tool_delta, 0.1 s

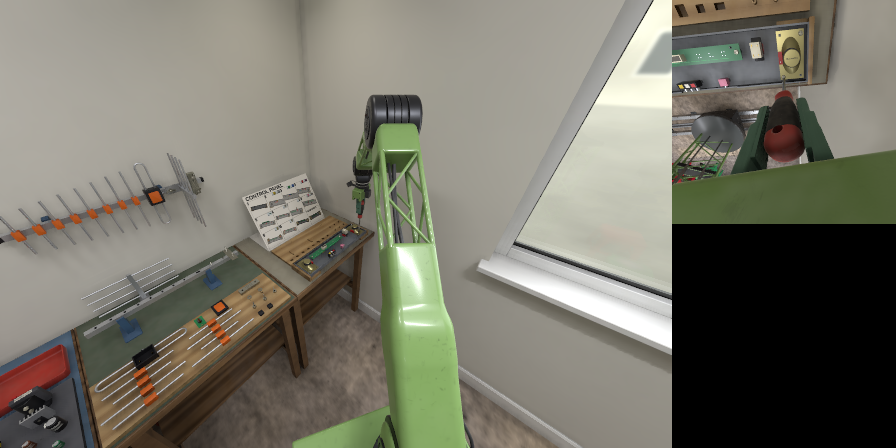R 125 598 994, 0 100 0, 51 0 86, 32. Base. Camera 760, 0 56 83, 100 0 0

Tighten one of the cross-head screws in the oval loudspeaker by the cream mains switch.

R501500500500500500468 B500500500
